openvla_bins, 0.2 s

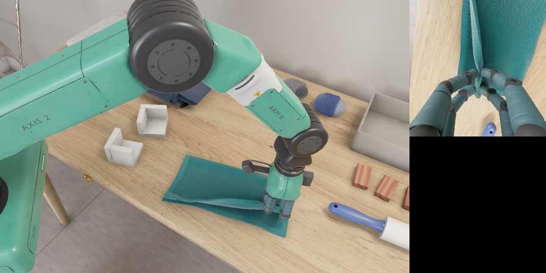R 160 159 804, -4 68 73, 18 -71 68, 1, tips 18 -5 147, 18 12 148, -18 7 147, -18 -10 147. Camera 736, 1 -68 -73

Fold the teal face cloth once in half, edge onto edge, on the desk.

128 138 123 128 144 139 0 128 128 128 128 128 128 128 128 128 128 128 128
